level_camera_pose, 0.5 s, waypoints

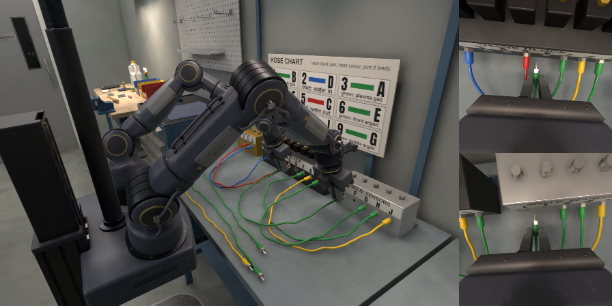R 308 503 736, 30 94 17, 49 0 -87, 12. L 176 508 965, 29 94 17, 50 1 -87, 12. Base. Camera 575, -3 41 91, 100 7 0
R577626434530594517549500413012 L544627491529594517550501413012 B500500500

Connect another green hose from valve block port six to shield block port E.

R576629438530594517549500413000 L547630488529594517550501413000
